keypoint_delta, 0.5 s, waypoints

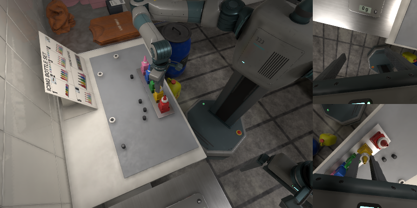R 28 745 519, 0 100 0, -47 0 -89, 31. L 343 579 40, 0 100 0, -69 0 73, 128. Base. Camera 876, 2 87 49, 100 -2 0

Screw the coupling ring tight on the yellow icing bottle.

R500501500518500446481500555 L500500500500500500500500500 B500500500
